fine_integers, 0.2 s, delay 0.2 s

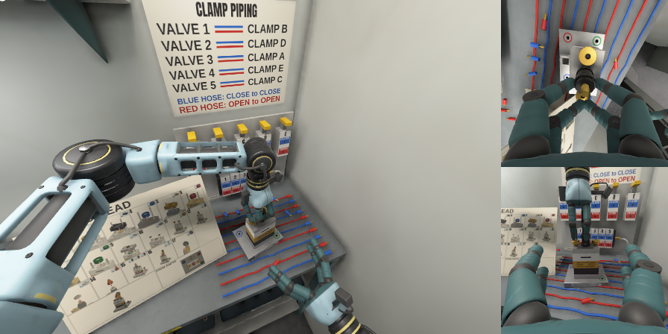R 357 -65 1011, 76 64 7, 64 -77 0, 112, tips 19 -66 131, 19 66 131, -19 66 131, -19 -66 131. L 468 48 1022, 0 0 -100, -69 -72 0, 24, tips 18 20 131, 19 -19 131, -19 -6 130, -19 5 130. Base. Camera 136 13 1474, 77 12 -62, 16 -99 0
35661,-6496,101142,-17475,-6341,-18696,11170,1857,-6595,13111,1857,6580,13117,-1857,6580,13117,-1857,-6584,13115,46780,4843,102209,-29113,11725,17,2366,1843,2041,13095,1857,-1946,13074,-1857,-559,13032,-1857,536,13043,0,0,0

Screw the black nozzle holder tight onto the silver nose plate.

35700,-6533,101119,-17481,-6349,-18696,11170,1858,-6583,13116,1857,6567,13123,-1857,6567,13123,-1857,-6567,13123,47818,5360,102047,-24360,19811,26,881,1850,1044,12814,1857,-250,12475,-1857,846,12301,-1857,-929,12270,17,-15,0
